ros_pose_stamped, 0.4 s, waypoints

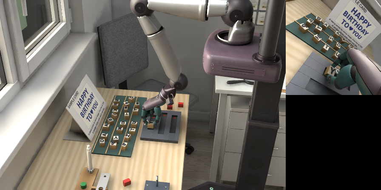R 366 48 37, 0 0 -100, 99 14 0, 11, tips 15 29 124, 15 65 125, 7 45 63, -10 42 56, -22 42 50. Base. Camera 11 1352 986, 25 -82 -51, -96 -29 0
pose: {position: {x: 0.3659, y: 0.0476, z: 0.0374}, orientation: {x: -0.655, y: -0.755, z: 0.002, w: 0.000}}
gripper: {position: 0.0108}
thumb: {thumb_x: 0.0151, thumb_y: 0.0295, thumb_z: 0.1239}
index: {index_x: 0.0151, index_y: 0.0652, index_z: 0.1249}
middle: {middle_x: 0.0066, middle_y: 0.0453, middle_z: 0.0631}
ring: {ring_x: -0.0100, ring_y: 0.0423, ring_z: 0.0558}
little: {little_x: -0.0219, little_y: 0.0419, little_z: 0.0505}
base: {forward: 0.0000, left: 0.0000, turn_left: 0.000}

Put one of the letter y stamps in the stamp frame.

pose: {position: {x: 0.3659, y: 0.0478, z: 0.0325}, orientation: {x: -0.652, y: -0.758, z: 0.003, w: 0.000}}
gripper: {position: 0.0000}
thumb: {thumb_x: 0.0162, thumb_y: 0.0431, thumb_z: 0.1200}
index: {index_x: 0.0169, index_y: 0.0526, index_z: 0.1214}
middle: {middle_x: 0.0066, middle_y: 0.0453, middle_z: 0.0630}
ring: {ring_x: -0.0105, ring_y: 0.0418, ring_z: 0.0564}
little: {little_x: -0.0215, little_y: 0.0419, little_z: 0.0503}
base: {forward: -0.0001, left: 0.0002, turn_left: 0.000}
